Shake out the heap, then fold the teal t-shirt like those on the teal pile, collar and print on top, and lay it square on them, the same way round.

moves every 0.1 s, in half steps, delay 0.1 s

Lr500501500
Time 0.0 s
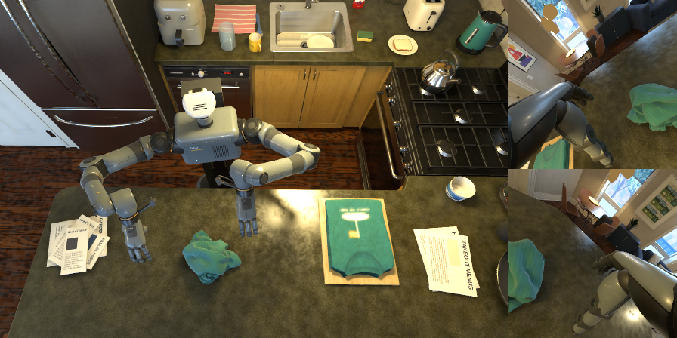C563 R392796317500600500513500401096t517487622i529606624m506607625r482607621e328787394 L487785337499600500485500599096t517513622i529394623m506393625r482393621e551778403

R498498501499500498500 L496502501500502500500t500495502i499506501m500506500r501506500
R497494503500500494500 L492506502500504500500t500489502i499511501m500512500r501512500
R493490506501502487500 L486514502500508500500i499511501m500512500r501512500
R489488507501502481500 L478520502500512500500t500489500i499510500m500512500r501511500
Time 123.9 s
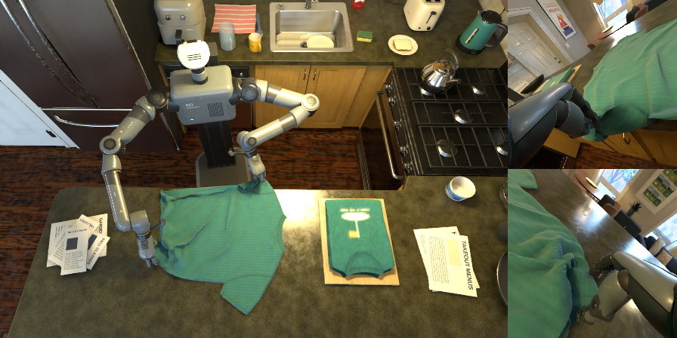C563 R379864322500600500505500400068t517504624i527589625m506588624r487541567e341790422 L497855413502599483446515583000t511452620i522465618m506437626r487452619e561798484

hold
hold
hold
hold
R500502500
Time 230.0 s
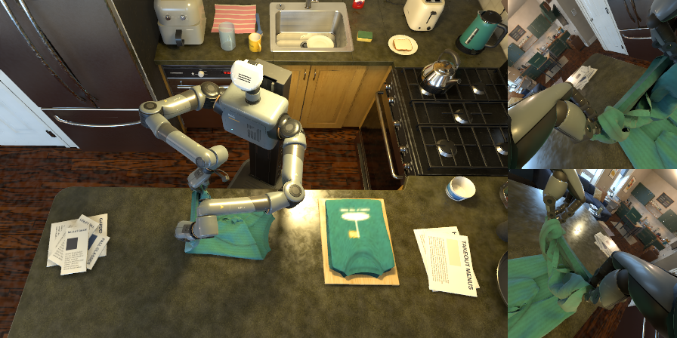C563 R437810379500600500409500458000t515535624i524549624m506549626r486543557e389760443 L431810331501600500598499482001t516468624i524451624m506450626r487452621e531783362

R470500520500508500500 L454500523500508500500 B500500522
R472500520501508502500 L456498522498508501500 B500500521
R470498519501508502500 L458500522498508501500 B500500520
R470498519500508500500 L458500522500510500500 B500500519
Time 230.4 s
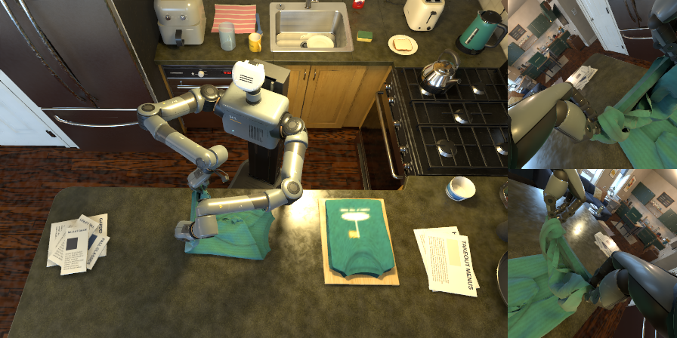C563 R437810379500600500409500458000t515535624i524549624m506549626r486543557e388760440 L431810331500600500599499483001t516468624i524451624m506450626r487452621e530782365

R472500518500508500500 L458500520500508500500 B500500519
R474500519500508500500 L458500520500508500500 B500500518
R474500517500508500500 L462498519500508500500 B500500517
R476500517500508500500 L464498520500508500500 B500500517
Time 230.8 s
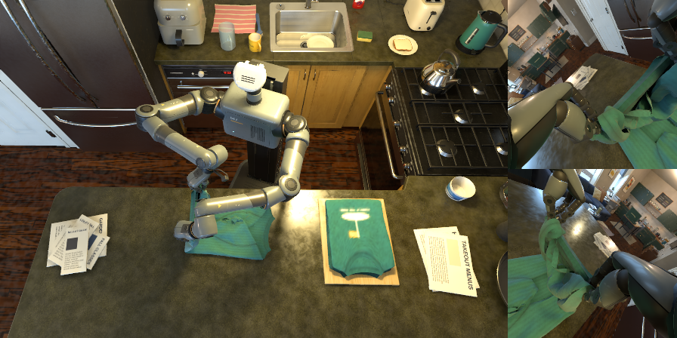C563 R437810379500600500409500458000t515535624i524549624m506549626r486543557e386760439 L430810331501600500598499482001t516468624i524451624m506450626r487452621e527781369

R478500516500508500500 L465498518498506501500 B500500516
R479498514500506500500 L467500515498506501500 B500500515
R479498514502506499500 L467500517500506500500 B500500514
R477500515502506499500 L467498517500506500500e470488510 B500500514
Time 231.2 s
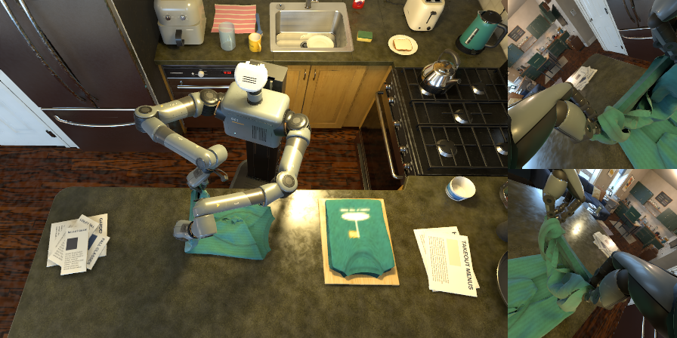C563 R437810380500600500409500459000t515535624i524549624m506549626r486543557e385760438 L430810331501600500598499482001t516468624i524451624m506450626r487452621e525780372

R479500514500506500500 L471498514500506500500e474486511 B500500512
R483500513500506500500 L473500514500506500500 B500500511
R484500510500506500500 L475500515 B500500510
R484500510 L478500512500504500500 B500500510
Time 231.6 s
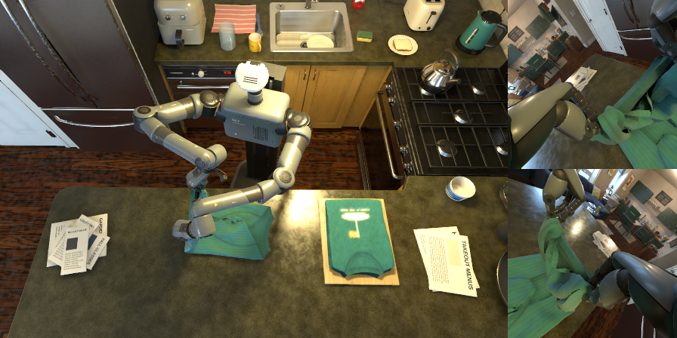C563 R436810380500600500409500460000t515535624i524549624m506549626r486543557e384760438 L429810332501600500598499481001t516468624i524451624m506450626r487452621e522778375

R486498510501504502500 L480498510498504501500 B500500509
R488498509 L480498510498504501500 B500500508
R488500508500504500500 L482500509500504500500 B500500507
R489500507 L484500509 B500500506
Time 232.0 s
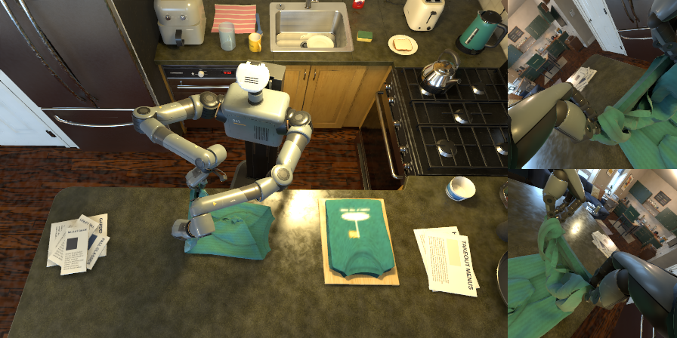C563 R435810381500600500408500460000t515535624i524549624m506549626r486543557e383760437 L428810332501600499598499481001t516468624i524451624m506450626r487452621e520777378

R491500506500502500500 L485498506500502500500 B500500505
R491500506500502500500 L488498508500504500500 B500500503
R493500506500502500500 L491500506 B500500502
R495500503500502500500 L493500504 B500500502
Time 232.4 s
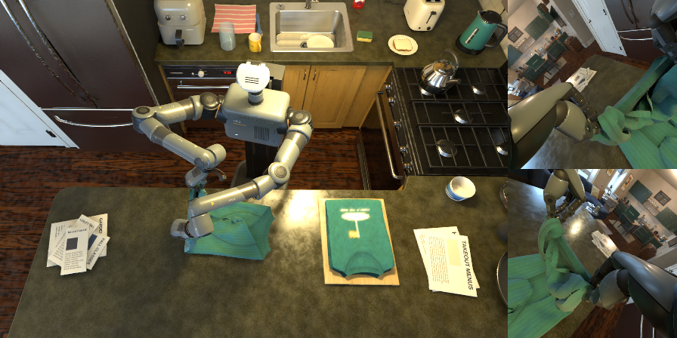C563 R435810381500600500408500460000t515535624i524549624m506549626r486543557e383760438 L427809333501600500598499480001t516468624i524451624m506450626r487452621e517776380

R497500503 L495500503
R497500503 L497500503
L496500501500502500500
hold
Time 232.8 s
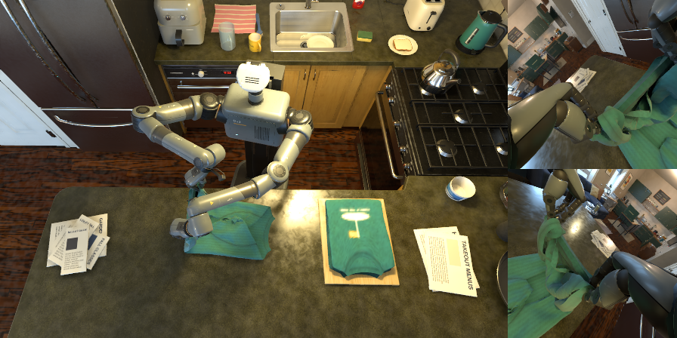C563 R434810381500600500408500461000t515535624i524549624m506549626r486543557e382760438 L426810333501600500598499480001t516468624i524451624m506450626r487452621e517776380

R498498501500502500500 L497498503
hold
hold
R501500502
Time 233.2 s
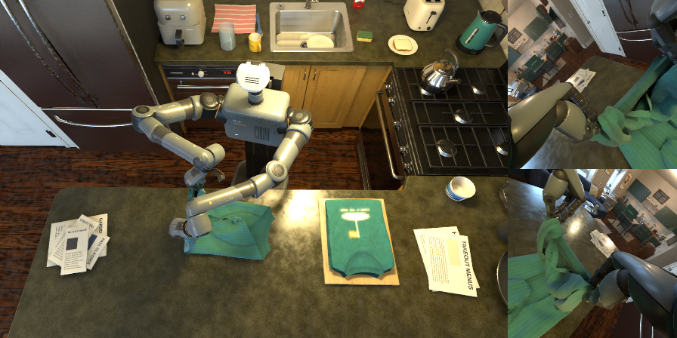C563 R434810381500600500408500462000t515535624i524549624m506549626r486543557e382760438 L426810333501600500598499479001t516468624i524451624m506450626r487452621e515776381

hold
hold
hold
hold
R508498500 L508498500
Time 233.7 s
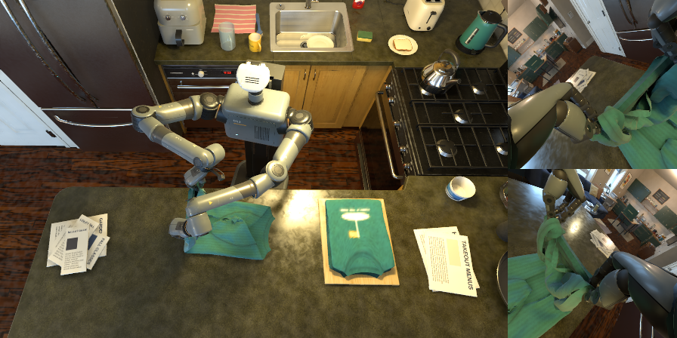C563 R434810382500600500408500462000t515535624i524549624m506549626r486543557e382760438 L426810334501600500598499479001t516468624i524451624m506450626r487452621e515776381

R518496499e511486489 L518498497
R531496498e521478480 L530498496500498500500
R538494496e527474476 L540498495
R546496494e531472471 L546496494
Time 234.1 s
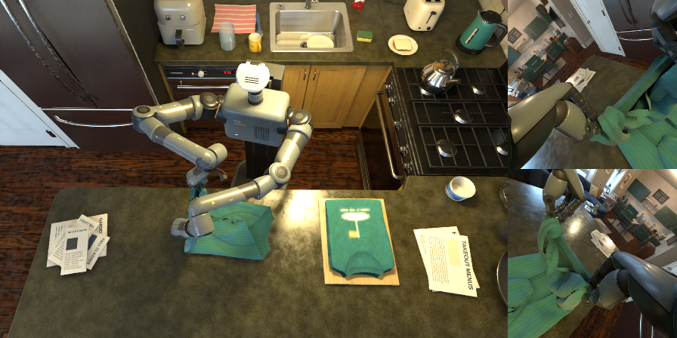C563 R437810381500600500408500462000t515535624i524549624m506549626r486543557e385758436 L429809333501600500598499479001t516468624i524451624m506450626r487452621e520777379

R550496495e537472467 L550496493501498502500
R551498497e541470468 L550498495
R551498497e542470472 L552500494502498499500
R550498495e545470473 L552500494502498499500
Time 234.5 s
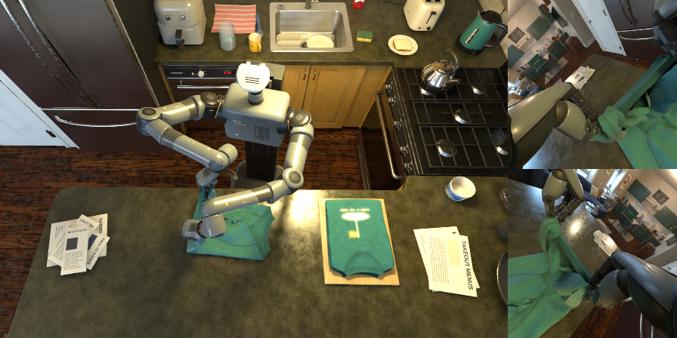C563 R448809380500600500408500462000t515535624i524549624m506549626r486543557e393752429 L439809331500600499598500481001t516468624i524451624m506450626r487452621e533780375

R550498495e547470475 L550500493500498500500
R550502495e550472476 L550502493
R552506494e552474478 L552504494
R552510494e555474481 L552508494
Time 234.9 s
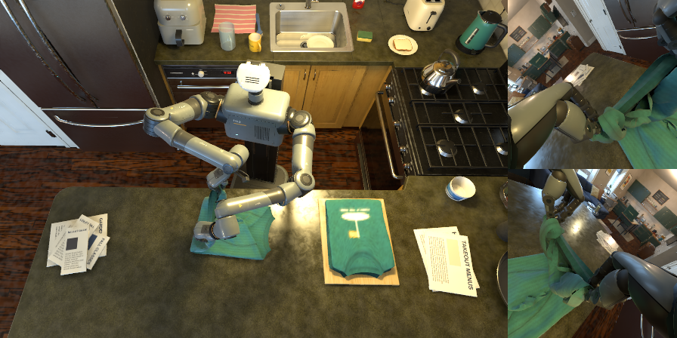C563 R459809379500600500408500462000t515535624i524549624m506549626r486543557e403745423 L451809330500600500598500482001t516468624i524451624m506450626r487452621e543782373

R552512494e555476483 L552512492502498499500
R550514495e554480483 L550514493
R546516496e549492481 L548518493
R542518495 L544520494500500500500
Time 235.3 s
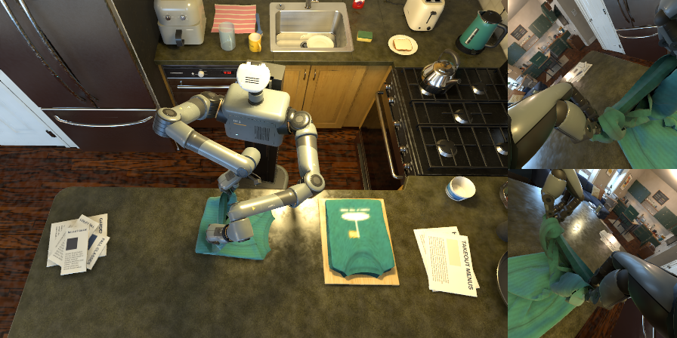C563 R470812377500600500408500462000t515535624i524549624m506549626r486543557e415740419 L462812328500600500599500483001t516468624i524451624m506450626r487452621e554785373

R540520495 L540520493
R538526496 L536526494
R536532496 L534532495
R534538497 L534538495
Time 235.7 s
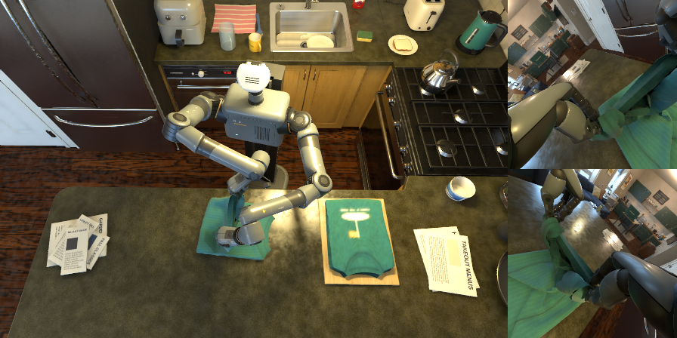C563 R480817376500600500408500462000t515535624i524549624m506549626r486543557e424742413 L471817327500600500599500483001t516468624i524451624m506450626r487452621e561788374

R532540497 L534540495
R526540497 L528540497
R522536498 L522536498
R514528498 L516528498
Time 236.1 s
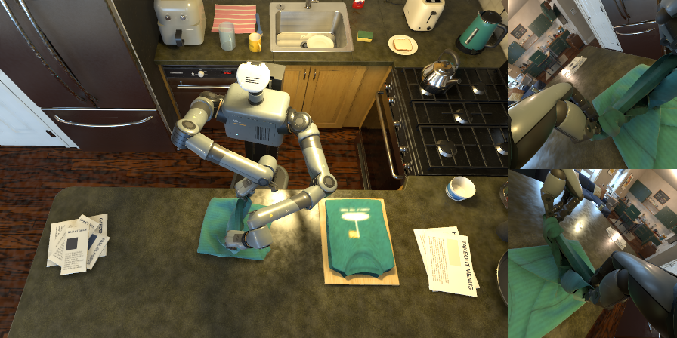C563 R487825375500600500408500462000t515535624i524549624m506549626r486543557e432746409 L479825326500600500599500483001t516468624i524451624m506450626r487452621e567793376

R508520500 L510518499
R504510501 L504510501
hold
hold
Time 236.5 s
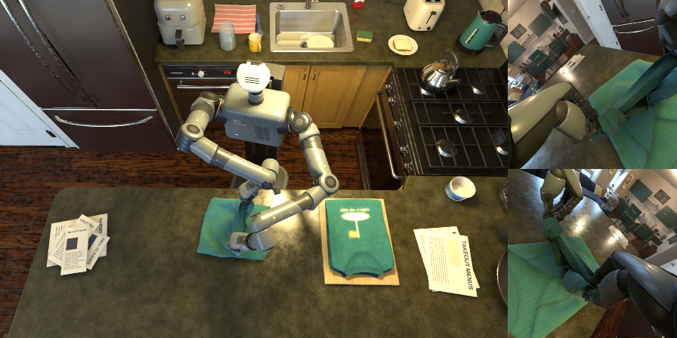C563 R489830374500600500408500462000t515535624i524549624m506549626r486543557e435749407 L481830325500600500599500483001t516468624i524451624m506450626r487452621e569795377

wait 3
L500500500
R504504501 L504504499
R510510499 L508510498
R514516498 L514516498
R518522497 L520522497500498500500
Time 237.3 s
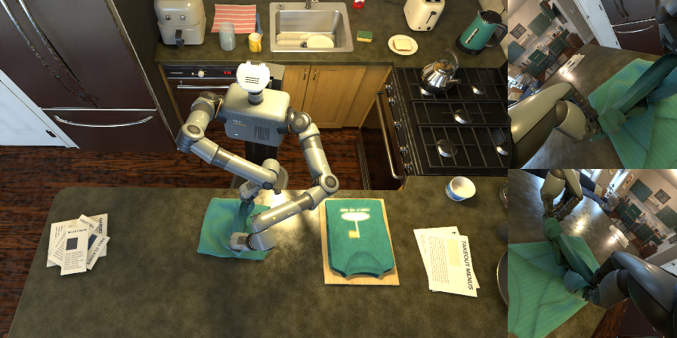C563 R490831375500600500408500461000t515535624i524549624m506549626r486543557e436750406 L482831325500600500599500483001t516468624i524451624m506450626r487452621e569795377

R522526498500502500500 L524526496e519504507
R525530500 L524530498
R527532499 L524532498
R524534498 L524534496
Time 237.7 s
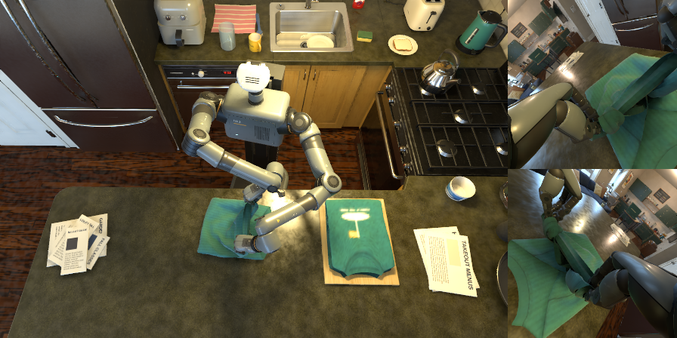C563 R495837374500600500407500462000t515535624i524549624m506549626r486543557e441753404 L487837324500600500599500484001t516468624i524451624m506450626r487452621e573797378

R522532498500502500500 L522532496
R522534498 L520532497
R520534499 L520534497
R520534499500502500500 L520536497
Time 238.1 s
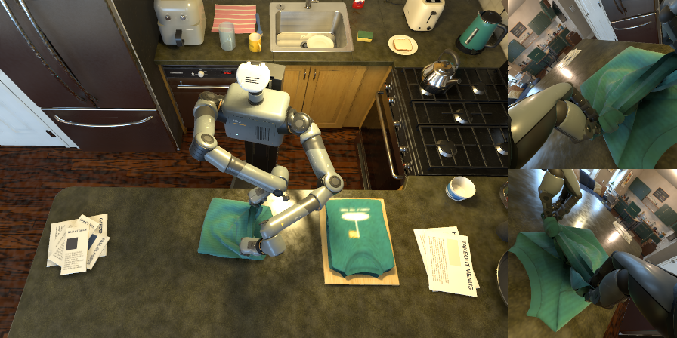C563 R500844373500600500407500463000t515535624i524549624m506549626r486543557e448759403 L492844324500600500599500484001t516468624i524451624m506450626r487452621e576800380

R520534499 L520536499
R518536499500502500500 L520534497
R516532498498502499500 L516532498
R514528498498502499500 L512528499
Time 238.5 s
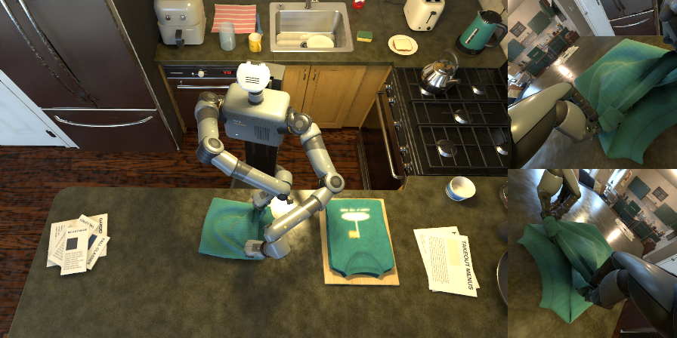C563 R504852373499600501406500465000t515535624i524549624m506549626r486543557e453764401 L496852323500600500599500484001t516468624i524451624m506450626r487452622e578803382

R508522500500502500500 L510522499
R506514500 L506514498
L502506499
R500502500
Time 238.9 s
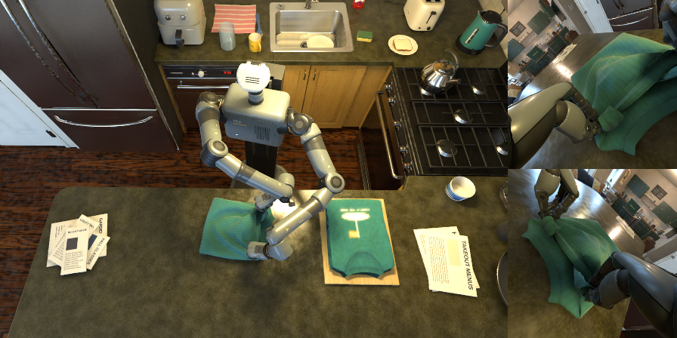C563 R507857373499600500406499466000t515535624i524549624m506549626r486543557e456768401 L498857322500600500599500484001t516468624i524451624m506450626r487452622e578805383

hold
hold
hold
Rt508543477m500479486 Lt506458480i498523488
Rt506529487i499492496m500492493r500499502 Lt504471488i499510495m500503496r499492501
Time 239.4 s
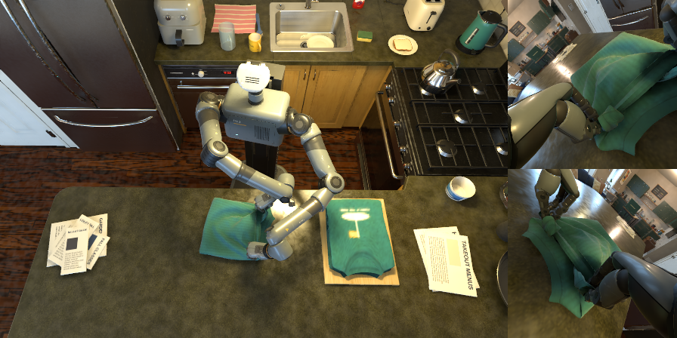C563 R507857372500600500406500466000t515535624i524549624m506549626r486543557e456768401 L498857323500600500599500484001t516468624i524451624m506450626r487452622e578805383

Rt503499498i501516502m500516499r500499505 Lt501499499i501486501m500484500r498479502
Rt502477500i503531501m500529500r500497507 Lt501521500i503469500m500469499r497469501
Rt502470500i503531499m500526500r500498507 Lt501527500i503468499r498473498
Rt500476500i502521498m500521499r500499505 L500500500i502477499m500483499
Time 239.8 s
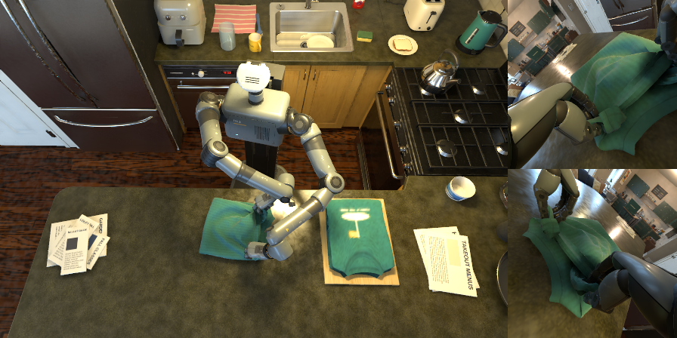C563 R507857372500600500406500466028t517525624i526570626m506570625r487540563e456768401 L498857322500600500599500484031t517476624i526430625m506428625r485426623e578805383

Rt500490499m500510499 Lt500509499i501492499m500493499
Rt500498500i500502500m500504500 Lt500501500i500499500m500497500
hold
hold
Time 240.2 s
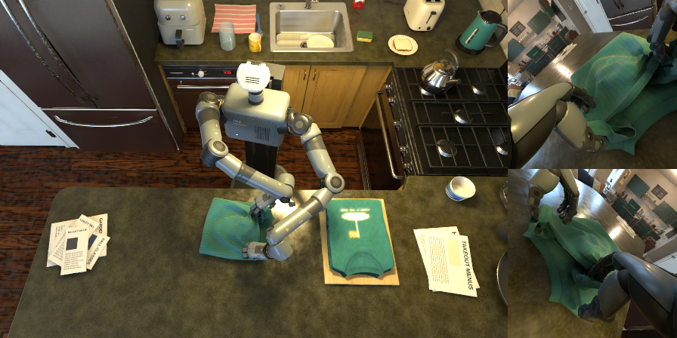C563 R507857372500600500406500466058t517509623i527584624m506584624r487540567e456768401 L498857322500600500599500484058t517491623i527416624m506417625r484416621e578805383

hold
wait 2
R507498502 L505498497498504501500
R513496503500502500500 L512496492498508501500
R517494502 L514496492500510500500
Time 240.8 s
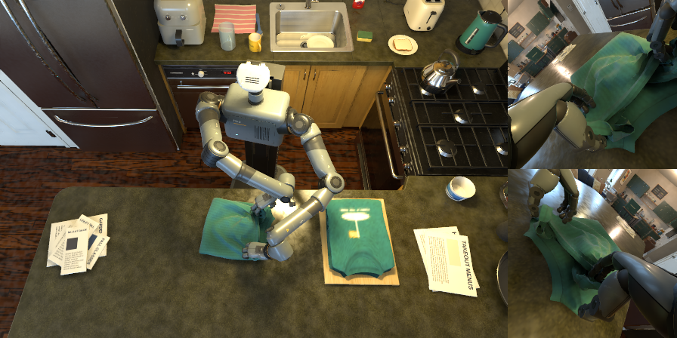C563 R508857373500600500406500466057t517510624i527583625m506583624r487540567e457768401 L499857322500600499598500482057t517490624i527416625m506416625r484416621e578805383

R515496502 L512496492500508500500
R509498502 L507496496500504500500
R502498501499500498500
L500500500
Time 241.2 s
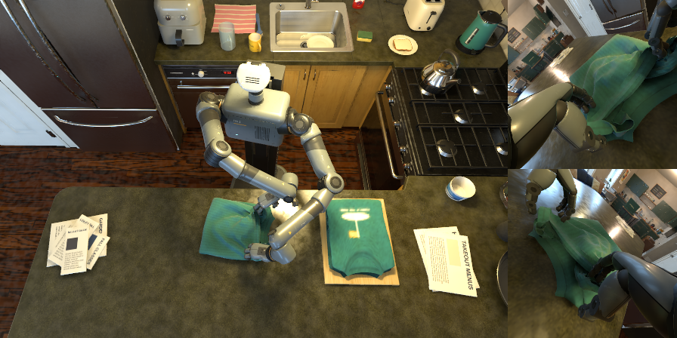C563 R510856373500600500406500467057t517510624i527583625m506583624r487540567e459769402 L501856321500600500597500477057t517490624i527416625m506416625r484416621e577805382

hold
hold
hold
R500486500500506500500
R500470500500510500500
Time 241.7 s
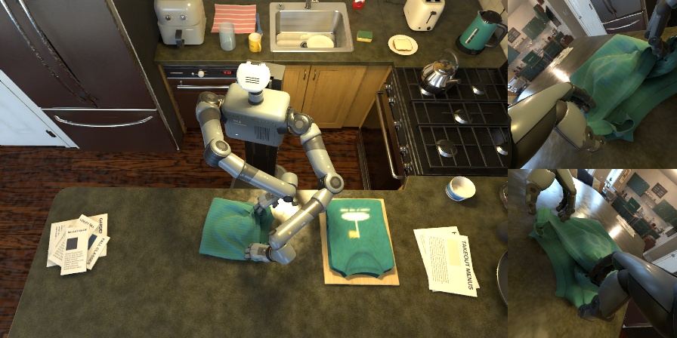C563 R510856373500600500406500467057t517510624i527583625m506583624r487540567e459769402 L502856320500600500597500477057t517490624i527416625m506416625r484416621e577805382

R500462500500512500500
R501466502501512502500
R501480502501508502500
hold
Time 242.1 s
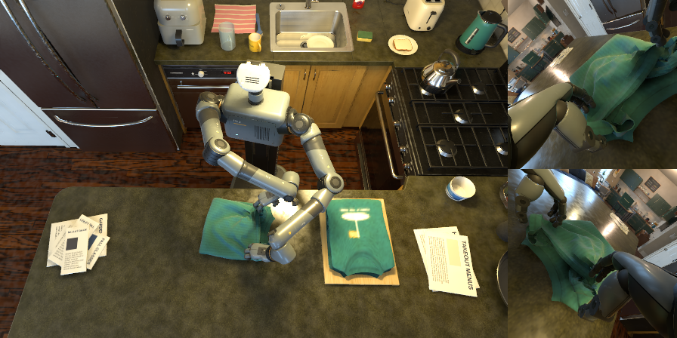C563 R510849373500600500403500475057t517510624i527583625m506583624r487540567e459766402 L501856321500600500597500477057t517490624i527416625m506416625r484416621e577805382

hold
R500500500
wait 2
R487500499500504500500t500495500i500505500m500505500
R476502496499510498500t500490500i501511500m500511500
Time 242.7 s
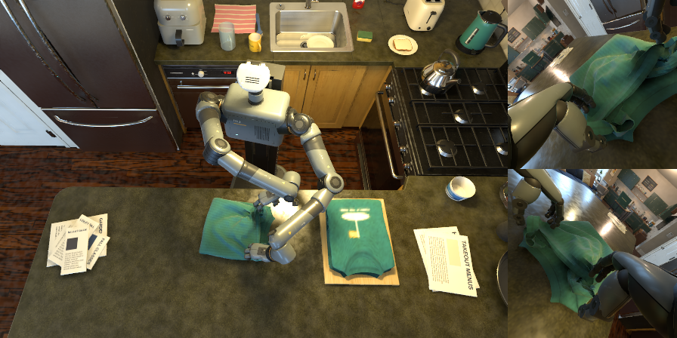C563 R510848373500600500403500476057t517510624i527583625m506583624r487540567e459766402 L501856321500600500597500477057t517490624i527416625m506416625r484416621e577805382

R476506496499512498500t500485500i501513500m500515500
R485512498500510500500t500488500i501512500m500512500
R494520500500506500500t500493500
R500524500
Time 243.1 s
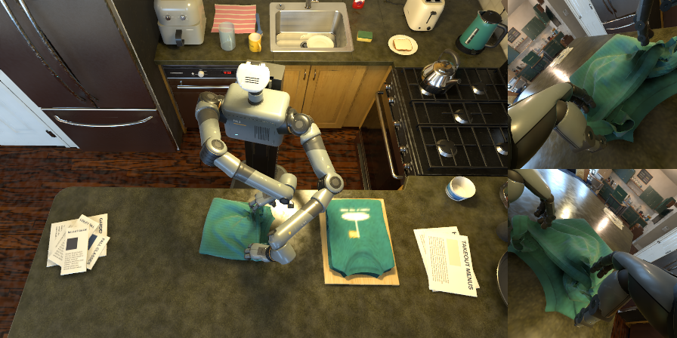C563 R506850372500600500401500484086t517495624i528598625m506598625r487540567e456767401 L501856320500600500597500477057t517490624i527416625m506416625r484416621e577805382

R500516500500502500500
hold
hold
R501500502
